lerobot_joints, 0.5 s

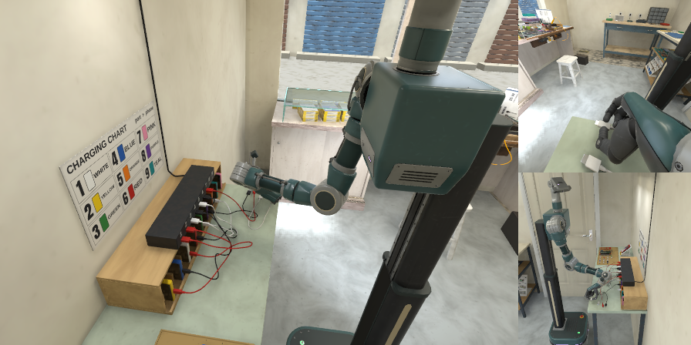R joints 10 -9 26 82 -52 -115 166, 311 -351 23, -7 -53 -85, -99 14 0, 2, tips 18 34 106, 19 58 108, 7 44 65, -10 41 58, -22 41 53. Torso joints 904. Base. Camera 286 590 731, 8 -84 -54, -99 -12 3
{"j1.pos": 9.9, "j2.pos": -8.9, "j3.pos": 26.2, "j4.pos": 82.3, "j5.pos": -52.0, "j6.pos": -115.2, "j7.pos": 166.2, "grip.pos": 2, "thumb_x.pos": 17.8, "thumb_y.pos": 34.1, "thumb_z.pos": 105.9, "index_x.pos": 19.0, "index_y.pos": 57.7, "index_z.pos": 107.9, "middle_x.pos": 6.7, "middle_y.pos": 44.3, "middle_z.pos": 65.3, "ring_x.pos": -9.8, "ring_y.pos": 41.5, "ring_z.pos": 58.1, "little_x.pos": -21.6, "little_y.pos": 40.9, "little_z.pos": 53.1, "t1.pos": 903.8, "forward.pos": 0.0, "left.pos": 0.0, "turn_left.pos": 0.0}

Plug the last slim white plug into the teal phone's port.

{"j1.pos": -1.8, "j2.pos": -2.3, "j3.pos": 8.7, "j4.pos": 99.2, "j5.pos": -43.7, "j6.pos": -112.0, "j7.pos": 152.8, "grip.pos": 0, "thumb_x.pos": 18.8, "thumb_y.pos": 37.1, "thumb_z.pos": 104.9, "index_x.pos": 19.0, "index_y.pos": 53.7, "index_z.pos": 105.9, "middle_x.pos": 6.7, "middle_y.pos": 44.4, "middle_z.pos": 65.3, "ring_x.pos": -9.8, "ring_y.pos": 42.0, "ring_z.pos": 58.0, "little_x.pos": -21.0, "little_y.pos": 40.1, "little_z.pos": 53.3, "t1.pos": 904.2, "forward.pos": 0.2, "left.pos": 0.0, "turn_left.pos": 0.0}
